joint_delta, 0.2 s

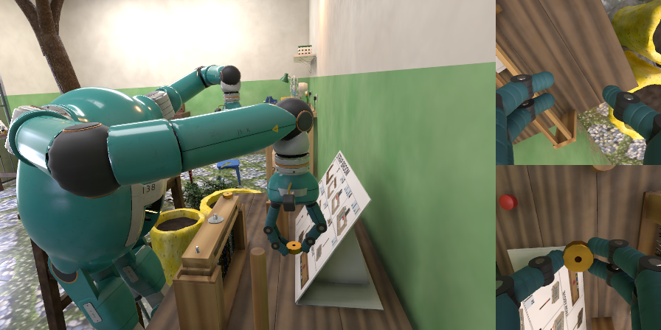R joints 89 59 -62 82 88 -94 -139, 559 -241 205, 0 0 -100, -100 -3 0, 20, tips 0 -21 145, 12 17 146, -12 16 146. L joints 112 103 -82 136 -68 86 -153, 315 297 292, 0 -1 -100, -86 51 0, 46, tips 0 32 145, 12 -31 146, -12 -31 146. Torso joints 456. Base. Camera 589 -726 504, -21 94 -28, 98 20 -6

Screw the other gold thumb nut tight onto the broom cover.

R514538512573529471519485t500517493i500486495m500487495 L500499500500499500500501t500500500i500499500m500500500
